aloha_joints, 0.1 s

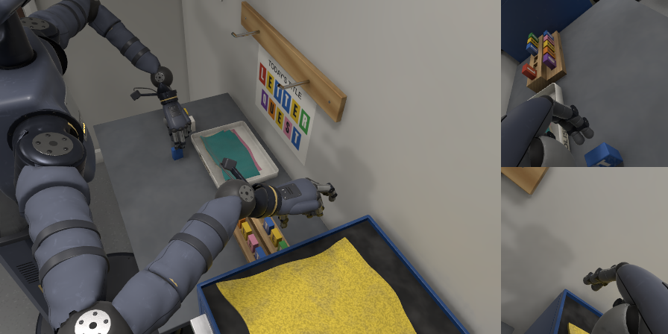R joints 69 89 -76 126 32 -41 64, 529 -364 333, 42 1 -91, 91 2 42, 96, tips 15 -12 123, 24 106 124, 7 106 126, -10 40 66, -22 39 59. L joints 74 66 -115 108 110 -29 -64, 381 229 76, -2 -1 -100, -14 99 -1, 32, tips 15 -24 125, 23 -70 125, 7 -71 126, -10 -41 66, -21 -39 60. Torso joints 745. Base. Camera 179 -794 1011, 30 63 -72, 92 -40 4
[1.284, 1.147, -2.011, 1.885, 1.925, -0.503, -1.111, 0.33, 0.015, -0.024, 0.125, 0.023, -0.070, 0.125, 0.007, -0.071, 0.126, -0.010, -0.041, 0.066, -0.021, -0.039, 0.060, 1.201, 1.549, -1.334, 2.201, 0.564, -0.717, 1.119, 1.00, 0.015, -0.012, 0.123, 0.024, 0.106, 0.124, 0.007, 0.106, 0.126, -0.010, 0.040, 0.066, -0.022, 0.039, 0.059, 0.745, 0.000, 0.000, 0.000]

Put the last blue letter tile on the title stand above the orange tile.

[1.248, 1.113, -1.985, 1.823, 2.003, -0.546, -1.148, 0.33, 0.015, -0.024, 0.125, 0.023, -0.070, 0.125, 0.007, -0.071, 0.126, -0.010, -0.041, 0.066, -0.021, -0.039, 0.059, 1.201, 1.549, -1.334, 2.201, 0.565, -0.717, 1.119, 1.00, 0.015, -0.012, 0.123, 0.024, 0.106, 0.125, 0.007, 0.106, 0.126, -0.010, 0.040, 0.066, -0.021, 0.039, 0.059, 0.745, 0.000, 0.000, 0.000]
